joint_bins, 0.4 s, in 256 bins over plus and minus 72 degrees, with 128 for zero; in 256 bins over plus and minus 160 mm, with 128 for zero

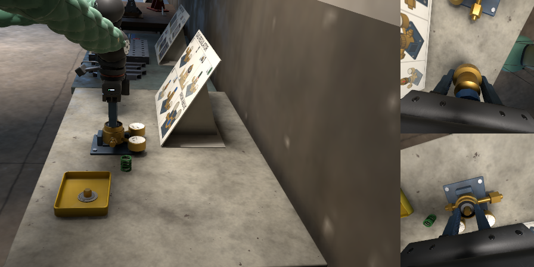R joints -32 125 24 126 107 -63 68, 604 -369 82, 0 0 -100, 34 94 0, 32. L joints 91 15 -81 103 93 -99 162, 662 -151 140, 0 0 -100, -96 28 0, 59. Torso joints 555. Camera 305 -1374 534, 46 79 -42, 88 -47 8

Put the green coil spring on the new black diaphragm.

132 126 128 127 130 124 125 85 128 128 128 128 128 128 128 104 128
